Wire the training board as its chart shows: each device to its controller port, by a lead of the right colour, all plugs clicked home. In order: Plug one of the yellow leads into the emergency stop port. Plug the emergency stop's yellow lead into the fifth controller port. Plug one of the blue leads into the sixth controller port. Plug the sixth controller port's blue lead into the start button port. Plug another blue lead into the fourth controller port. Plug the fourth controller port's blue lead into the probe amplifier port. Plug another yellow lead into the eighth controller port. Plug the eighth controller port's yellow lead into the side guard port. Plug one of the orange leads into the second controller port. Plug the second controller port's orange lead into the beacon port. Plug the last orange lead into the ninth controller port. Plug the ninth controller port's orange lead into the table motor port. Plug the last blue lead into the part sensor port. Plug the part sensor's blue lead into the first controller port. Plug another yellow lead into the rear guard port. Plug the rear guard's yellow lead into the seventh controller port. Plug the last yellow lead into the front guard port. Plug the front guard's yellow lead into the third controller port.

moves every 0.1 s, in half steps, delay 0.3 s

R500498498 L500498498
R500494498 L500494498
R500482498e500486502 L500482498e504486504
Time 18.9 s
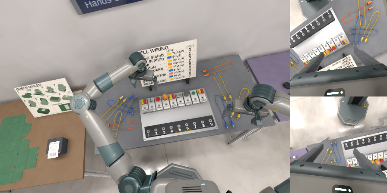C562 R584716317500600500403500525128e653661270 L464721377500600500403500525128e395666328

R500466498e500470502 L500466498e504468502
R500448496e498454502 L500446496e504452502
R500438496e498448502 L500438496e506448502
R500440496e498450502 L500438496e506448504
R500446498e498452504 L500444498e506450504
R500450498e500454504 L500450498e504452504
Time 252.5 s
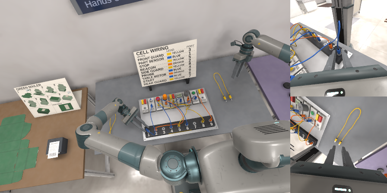C562 R610749401489591459584530546027e671687362 L457772326567555449439500420024e398683293

R479578461476518467500e411542519 L467386524481474536500
R493562461486510480500 L465408522476464547500
R500544466495504491500 L463424526475458553500
R503526476 L454442531475454553500e500456496
R502514486 L445454537477450554500
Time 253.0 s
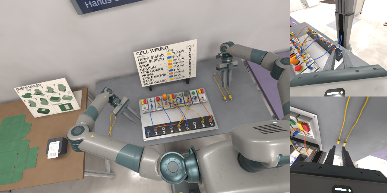C562 R601769395505576435597511521027e646693372 L447748333564559452446490416027e396672288

L438462541479448552500
R500502496 L436466542481446552500
L438468541484446550500
L438468541486444549500
L438468541488442547500
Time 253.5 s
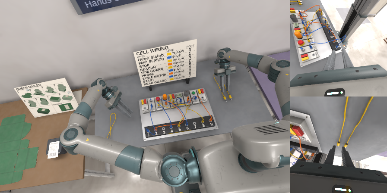C562 R601775390507574433598508519027e645696372 L437735340553575460487461409027e395663284

L438468543488440545500e508466513
L436468542491438543500
L436468544495436542500
L436468542497436540500
L438466543499434540500
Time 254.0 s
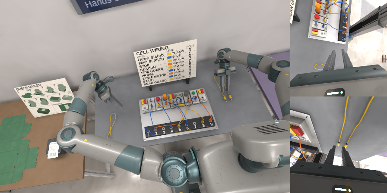C562 R600775390507574433598508519027e645696372 L423729350539587471539456420027e395657284

L438466543501434538500
L436466542503432537500
L436468542506432533500
L434468542508432531500
L434468544510432530500
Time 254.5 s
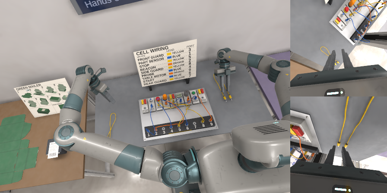C562 R600775390507574433598508519027e645696372 L409722359523596483583472451027e397652285

L434472544513436526500
L436492542512450520500
L443512539508466513500
L461528525505482509500
L480530514
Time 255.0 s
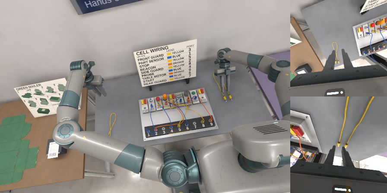C562 R600775390507574433598508519027e645696372 L394716369506600495600494497027e398648286

L496522503
L500514498
hold
hold
hold
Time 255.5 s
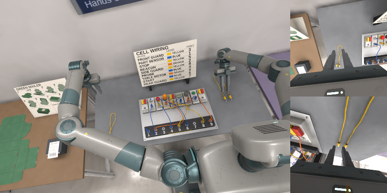C562 R600775390507574433598508519027e645696372 L386721375500600500599500513027e399649290

hold
hold
L504496499
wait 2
R504514486501502494500
R503530472501504490500
R505544458504504486500
R506548454503504488500
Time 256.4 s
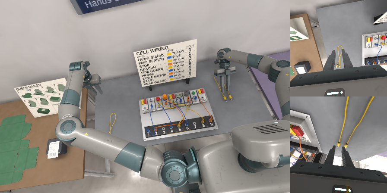C562 R600775390507574433598508519027e645696372 L386722375500600500599500513027e398650290

R505542460 L504496497
R506534468
R504522480
R503512490
R502504496500500500500
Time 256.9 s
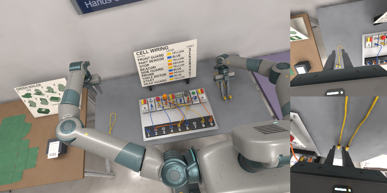C562 R601783383511574434599500517027e648700370 L386722375500600500599500513027e398650290

R502504496500500500474
hold
hold
R502504496
hold
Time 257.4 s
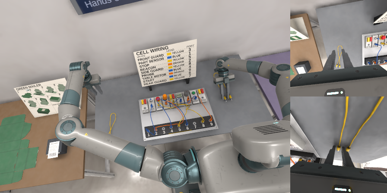C562 R601786381511574434599500517024e648701369 L386722375500600500599500513027e398650290

hold
R502486496
R502468496
R500434498501496508500
R498410500503492521500
R494402499507484539500
R494408497511476556500
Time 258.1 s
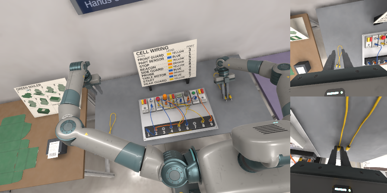C562 R601784381511574434599500517014e649700369 L386722375500600500599500513027e398650290

R490416497514470566500
R486420500517466571500
R480422499522466569500
R472426500526466568500
R464432499532466566500
